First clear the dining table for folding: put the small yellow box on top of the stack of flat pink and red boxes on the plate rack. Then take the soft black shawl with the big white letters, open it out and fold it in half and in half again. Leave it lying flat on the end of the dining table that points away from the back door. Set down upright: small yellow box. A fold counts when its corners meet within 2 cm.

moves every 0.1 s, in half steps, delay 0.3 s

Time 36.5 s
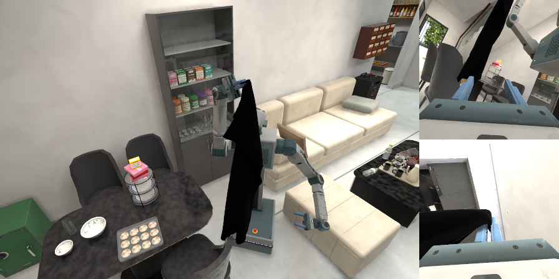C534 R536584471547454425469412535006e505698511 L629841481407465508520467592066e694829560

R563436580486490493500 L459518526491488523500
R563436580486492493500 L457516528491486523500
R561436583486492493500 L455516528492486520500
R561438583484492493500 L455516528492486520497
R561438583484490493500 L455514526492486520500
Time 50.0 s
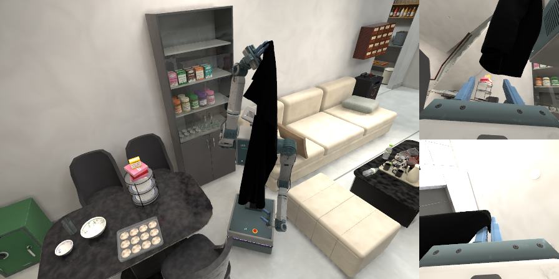C534 R567554510551433445454425548006e523677525 L575851505428432514530488595060e637849575

hold
hold
hold
hold
hold
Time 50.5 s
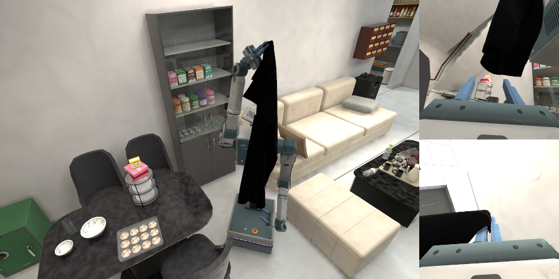C534 R567554510551433445454425548006e523677525 L575851505428432514530488595060e637849575

hold
hold
hold
hold
hold
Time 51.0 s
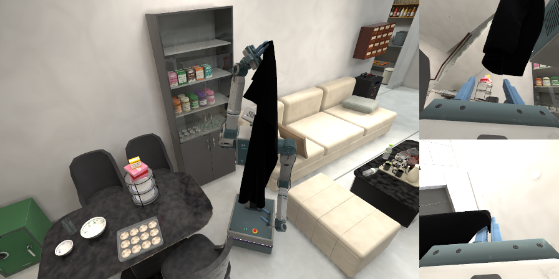C534 R567554510551433445454425548006e523677525 L575851505428432514530488595060e637849575

hold
hold
hold
hold
hold
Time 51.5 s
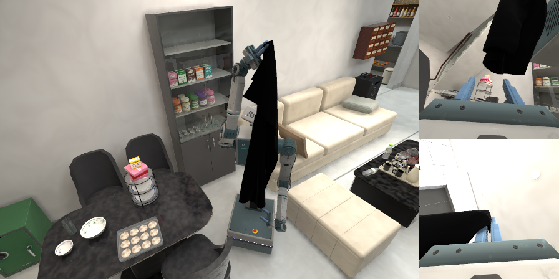C534 R567554510551433445454425548006e523677525 L575851505428432514530488595060e637849575

hold
hold
hold
hold
hold
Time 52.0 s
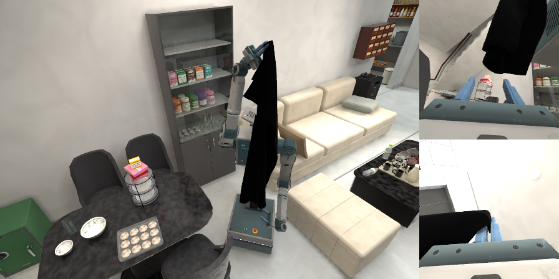C534 R567554510551433445454425548006e523677525 L575851505428432514530488595060e637849575

hold
hold
hold
hold
hold
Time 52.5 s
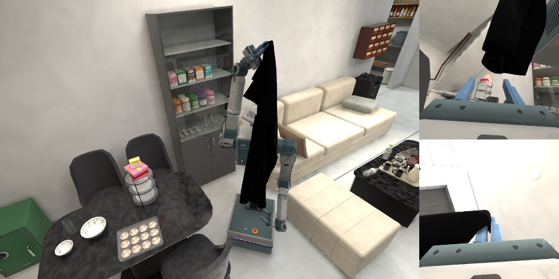C534 R567554510551433445454425548006e523677525 L575851505428432514530488595060e637849575

hold
hold
hold
hold
hold
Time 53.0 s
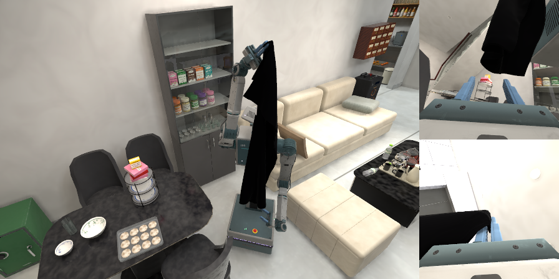C534 R567554510551433445454425548006e523677525 L575851505428432514530488595060e637849575

hold
R508498498 L507498494500500502500
R517500492 L515496486501500504503
R524500487 L522496479
R527500484 L523496476501500506500
R528500486 L523496476
R526500488 L524496478501500506500
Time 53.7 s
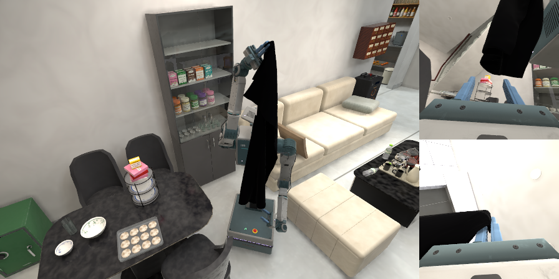C534 R569554509551433445454426549006e524678525 L576851503429431514530487594060e638849574

R524500489 L522496481501500504500
R524500489 L522496479501500506500
R526500486 L522496479501500506500
R526500486 L523498476501500506504
R524500487 L524498478501500504500
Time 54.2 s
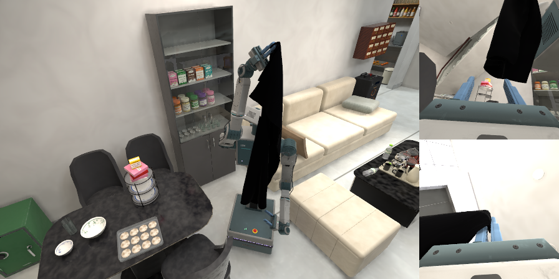C534 R574555505551433445454425549006e528679524 L581851498431429513531488594063e640849569

R524500489 L522496479501500504505
R524498489 L522494479499500504500
R522498489 L522496479499500506500
R515498493 L522496479501500506500
L520496479501500506500
